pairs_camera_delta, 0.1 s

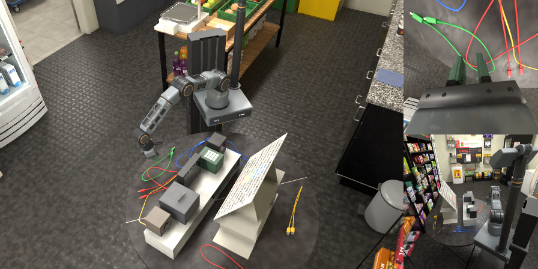R -257 125 1847, 31 62 73, 24 69 -69, 24. Base. Camera 1535, 1 -70 -72

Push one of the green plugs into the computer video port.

position x=+9 y=-9 z=+4 rotation rx=+2.2 ry=-2.6 rz=-8.0 | base forward=+0 left=+0 turn_left=+0.0
